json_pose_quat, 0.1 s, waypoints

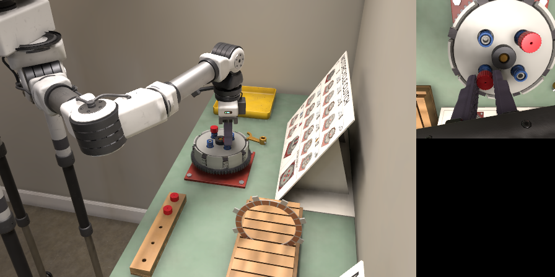R 699 84 115, 0 0 -100, -23 97 0, 20. Base. Camera 895 -813 685, -23 82 -53, 97 25 -3
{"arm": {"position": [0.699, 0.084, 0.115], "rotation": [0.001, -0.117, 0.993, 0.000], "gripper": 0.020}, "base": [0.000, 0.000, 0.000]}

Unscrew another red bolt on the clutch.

{"arm": {"position": [0.697, 0.085, 0.116], "rotation": [0.001, -0.323, 0.946, 0.000], "gripper": 0.035}}
